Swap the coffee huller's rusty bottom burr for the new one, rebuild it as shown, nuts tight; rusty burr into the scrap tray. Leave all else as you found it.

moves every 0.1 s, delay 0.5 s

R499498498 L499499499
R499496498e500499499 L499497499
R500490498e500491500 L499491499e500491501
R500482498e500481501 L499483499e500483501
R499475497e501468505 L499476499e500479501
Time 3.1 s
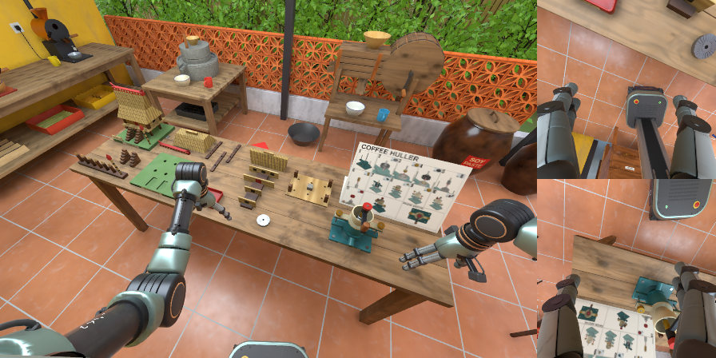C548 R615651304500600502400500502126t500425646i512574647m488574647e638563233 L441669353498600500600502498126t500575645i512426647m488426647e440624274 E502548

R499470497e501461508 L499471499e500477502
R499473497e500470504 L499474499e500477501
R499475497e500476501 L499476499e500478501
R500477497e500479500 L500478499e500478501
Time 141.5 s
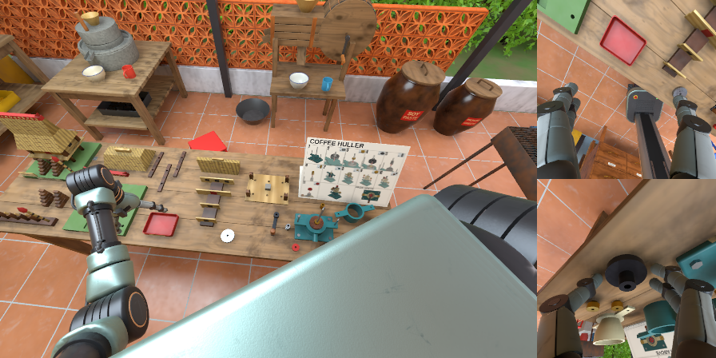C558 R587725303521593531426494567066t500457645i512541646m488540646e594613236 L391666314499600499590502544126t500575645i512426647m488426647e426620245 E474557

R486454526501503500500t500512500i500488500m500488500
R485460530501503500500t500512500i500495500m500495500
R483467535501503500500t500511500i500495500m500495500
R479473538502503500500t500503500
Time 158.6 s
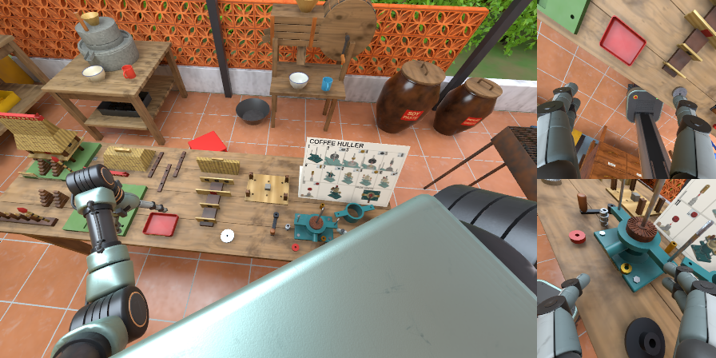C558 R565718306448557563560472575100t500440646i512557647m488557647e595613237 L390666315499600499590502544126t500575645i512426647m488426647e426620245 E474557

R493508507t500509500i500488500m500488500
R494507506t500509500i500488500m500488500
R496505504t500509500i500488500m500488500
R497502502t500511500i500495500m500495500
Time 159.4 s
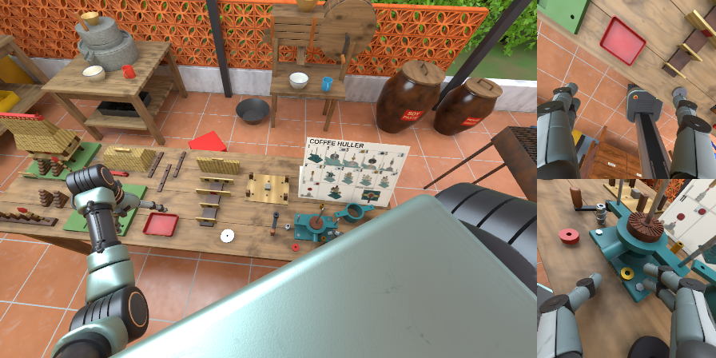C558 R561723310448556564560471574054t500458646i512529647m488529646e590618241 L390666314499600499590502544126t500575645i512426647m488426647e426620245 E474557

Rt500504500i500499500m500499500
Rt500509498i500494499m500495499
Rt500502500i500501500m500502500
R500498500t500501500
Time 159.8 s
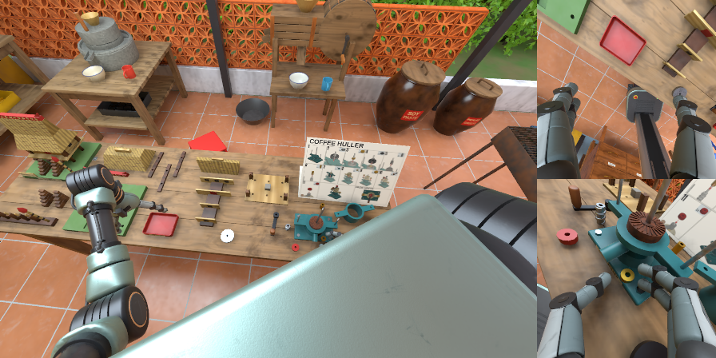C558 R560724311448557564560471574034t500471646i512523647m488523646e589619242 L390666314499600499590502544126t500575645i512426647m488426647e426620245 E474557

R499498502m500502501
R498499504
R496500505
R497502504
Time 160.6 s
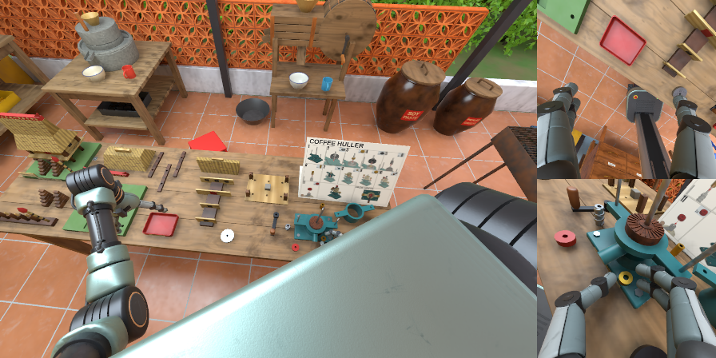C558 R560724313448557564560471574027t500477645i512521646m488522647e589619243 L390666314499600499590502544126t500575645i512426647m488426647e426620245 E474557

hold
R500501500
Rt500503501i500497501m500495500
Rt500504500i500496500
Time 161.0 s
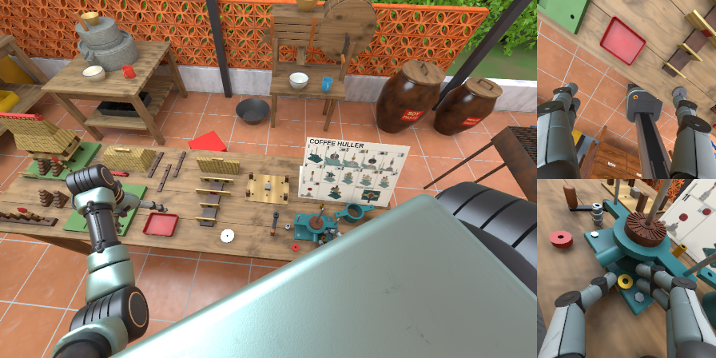C558 R559725314448556564560471574027t500477645i512521646m488521647e587620244 L390666314499600499590502544126t500575645i512426647m488426647e426620245 E474557

Rt500505500i500495500m500495500
Rt500506500i500495500m500494500
Rm500493499
Rt500500499
Rt500503499m500496499
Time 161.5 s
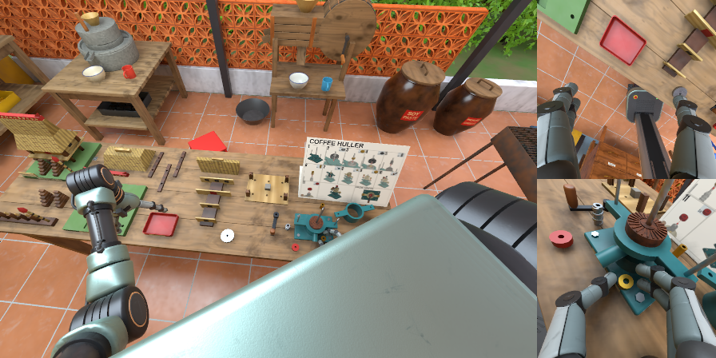C558 R558725314448556564560471574026t500478646i512520647m488522647e587620245 L390666315499600499590502544126t500575645i512426647m488426647e426620245 E474557

R500501501t500507498i500497499m500493498
R499500501t500508498i500496499m500493498
hold
Ri500498499
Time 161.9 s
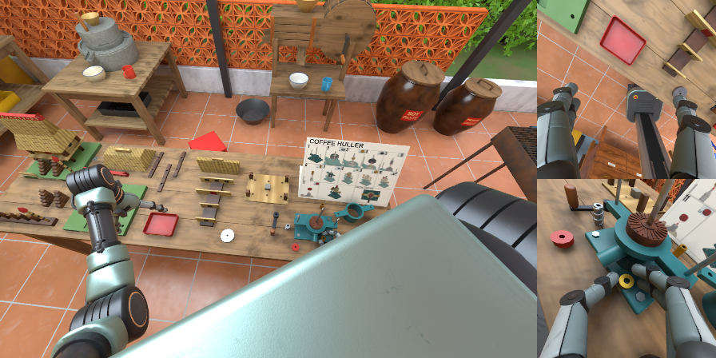C558 R558725314448556564560470574021t500480646i512515647m488522648e587620245 L390666315499600499590502544126t500575645i512426647m488426647e426620245 E474557

hold
hold
R500500501
hold
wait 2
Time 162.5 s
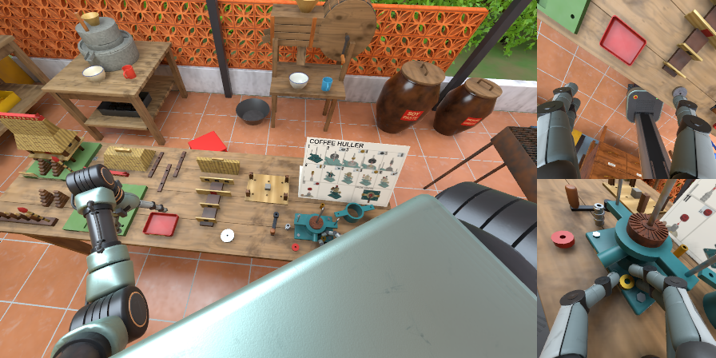C558 R558725314448557564560471575016t500482646i512511645m488520647e587620244 L390666315499600499590502544126t500575645i512426647m488426647e426620245 E474557

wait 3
R501500503
hold
R501500503
R501500503
R501499503
hold
R502498501
R502497500
R502496499
R502496497t500506498
R503497493t500505499i500499500m500496499
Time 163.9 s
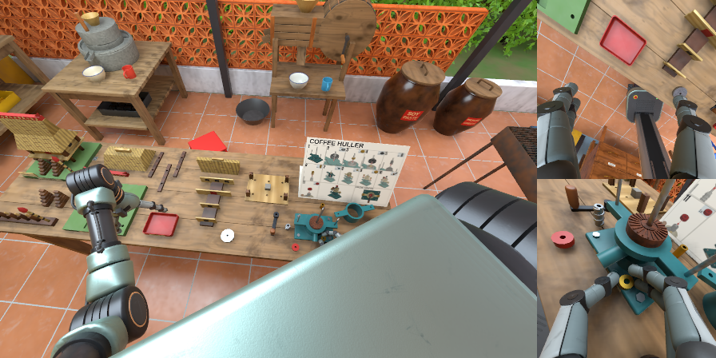C558 R558725314448557564560471575016t500481646i512511645m488518646e588620245 L390666315499600499590502544126t500575645i512426647m488426647e426620245 E474557

R503497492t500504499i500498500m500495499
R502497494t500502500
R501499497t500502500m500496499
Rt500502500i500499500m500498500
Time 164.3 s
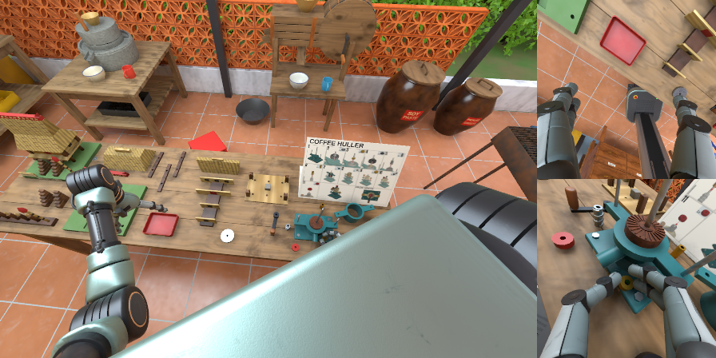C558 R559724313448557564560471574011t500486645i512511645m488516646e588619243 L390666315499600499590502544126t500575645i512426647m488426647e426620245 E474557

Rt500504499i500498500
Rm500498500
Rt500502499
R500499498t500501500
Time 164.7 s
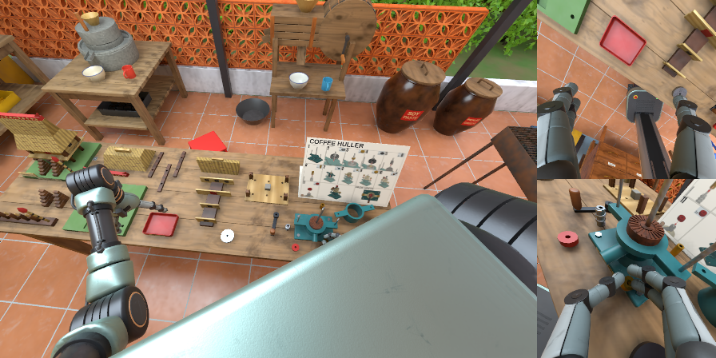C558 R560723311448557564560471574005t500489644i512509645m488513646e590618242 L390666315499600499590502544126t500575645i512426647m488426647e426620245 E474557

R500500496
R500500495t500500501i500501500
R500500494
R499500493i500501501
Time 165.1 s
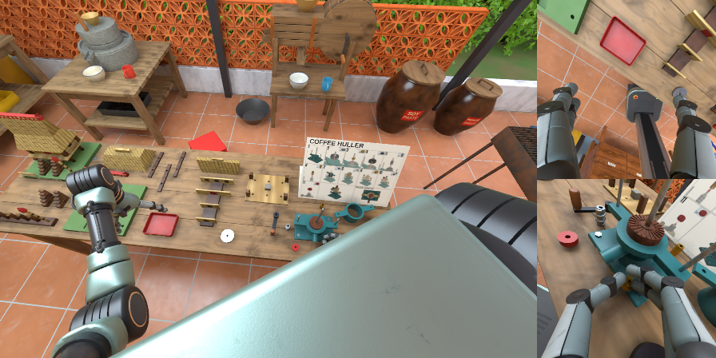C558 R560723311448557564560471574003t500491644i512507645m488514646e590618242 L390666315499600499590502544126t500575645i512426647m488426647e426620245 E474557

R499500493m500498500
R500500493t500500499i500501501
R500501494
R500502494t500497500i500504500
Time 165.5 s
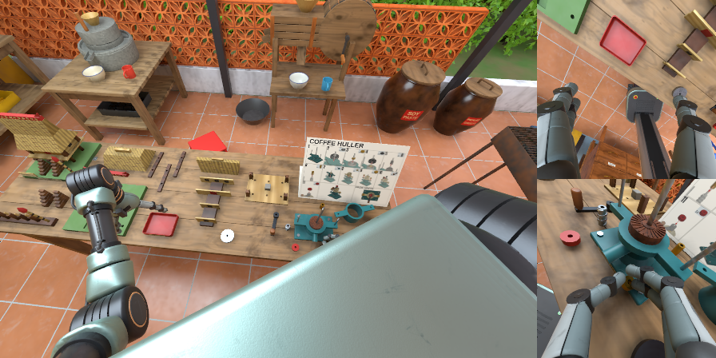C558 R560723310448557564560471574004t500490645i512507645m488514646e589618241 L390666314499600499590502544126t500575645i512426647m488426647e426620245 E474557

R500502494t500497501
R500502494
R499501494
R499501495
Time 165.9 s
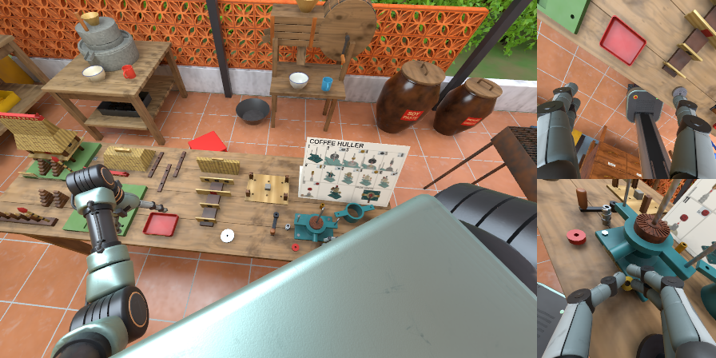C558 R560723307448557564560471574003t500490645i512508646m488512646e589617240 L390666315499600499590502544126t500575645i512426647m488426647e426620245 E474557

hold
hold
hold
hold
